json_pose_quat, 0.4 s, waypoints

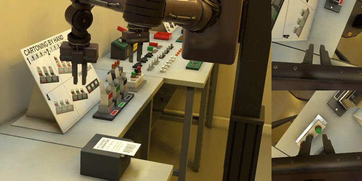R 379 -228 133, -3 4 -100, 68 73 0, 28. L 411 298 185, 4 -17 -98, -97 -23 0, 15. Base. Camera -101 1540 612, 24 -92 -32, -96 -27 6
{"right": {"position": [0.379, -0.228, 0.133], "rotation": [0.022, -0.365, -0.931, -0.011], "gripper": 0.028}, "left": {"position": [0.411, 0.298, 0.185], "rotation": [0.055, 0.780, -0.620, 0.068], "gripper": 0.015}, "base": [0.000, 0.000, 0.000]}

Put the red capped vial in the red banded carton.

{"right": {"position": [0.380, -0.293, 0.116], "rotation": [0.005, -0.635, -0.773, -0.003]}, "left": {"rotation": [0.055, 0.780, -0.620, 0.067]}}
